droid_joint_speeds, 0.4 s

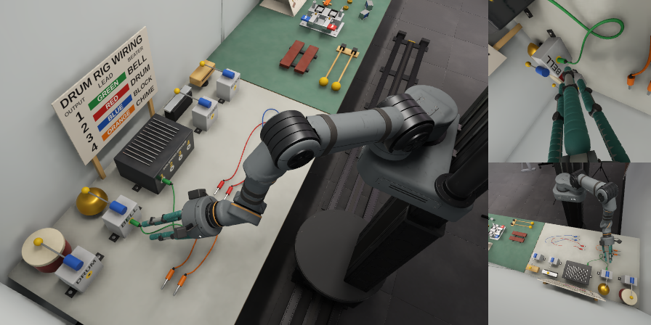R joints -68 19 72 100 45 -57 100, 572 506 92, 76 32 -56, -52 -22 -83, 34. Torso joints 830. Base. Camera 220 772 980, 22 -53 -82, -89 -46 7

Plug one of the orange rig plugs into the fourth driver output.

[0.21, 0.03, -0.06, 0.49, -0.92, -0.47, 0.31, 0.74, 0.000, 0.000, 0.000, 0.000]
